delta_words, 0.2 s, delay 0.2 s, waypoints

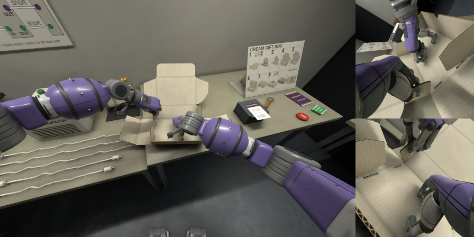R 0 522 346, 0 100 -1, -33 0 94, 31, tips 16 15 107, 16 79 107, 6 44 75, -10 40 66. L -123 449 419, -4 93 38, -100 -3 -3, 0, tips 14 -39 124, 24 -51 124, 6 -51 124, -10 -43 56. Base. Head 0 50. Camera 521, 0 76 65, 100 0 0

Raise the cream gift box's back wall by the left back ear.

R right 1 down 20 tipaway 0 open 5t504499501i498507503m500499500r500500500 L down 20 near 25 tipaway 10 open 1t507461477i495516491m499519490r500501501 B500500500 E501500
